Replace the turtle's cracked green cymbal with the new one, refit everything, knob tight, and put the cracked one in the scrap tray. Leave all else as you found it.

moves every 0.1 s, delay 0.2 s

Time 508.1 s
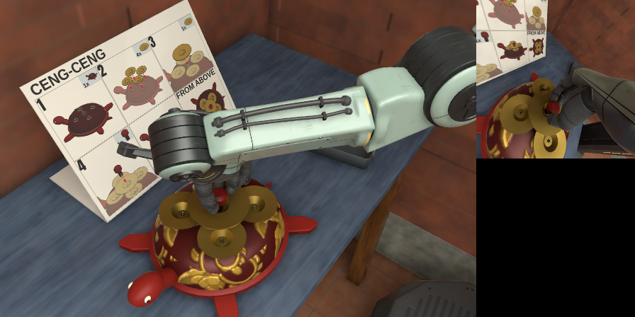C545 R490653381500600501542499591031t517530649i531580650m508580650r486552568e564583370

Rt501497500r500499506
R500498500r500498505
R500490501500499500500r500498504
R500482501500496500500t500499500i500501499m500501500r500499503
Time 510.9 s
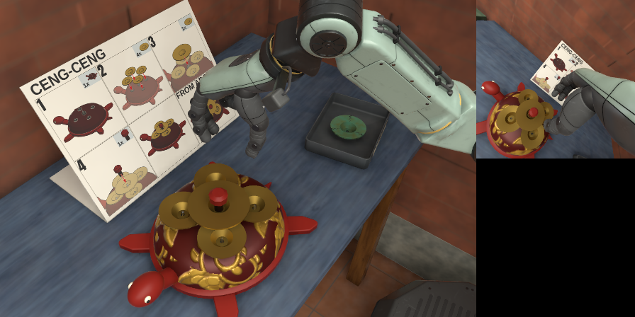C545 R495621382498600500415498553059t519517648i530595650m508596650r486548580e594613380

hold
hold
hold
hold
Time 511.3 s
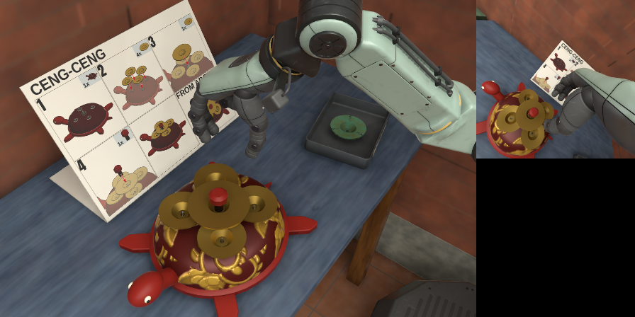C545 R495621382498600500415498553059t519517648i530595650m508596650r486548580e594613380

hold
hold
hold
hold
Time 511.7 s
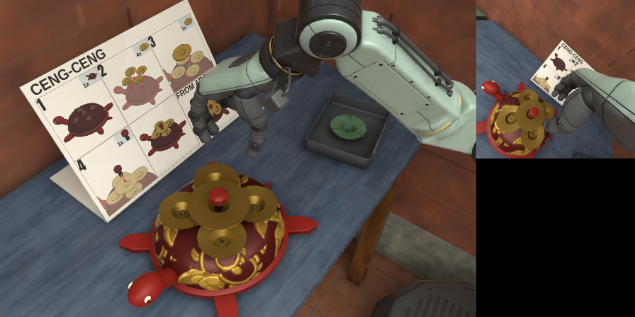C545 R495621382498600500415498553059t519517648i530595650m508596650r486548580e594613380

done
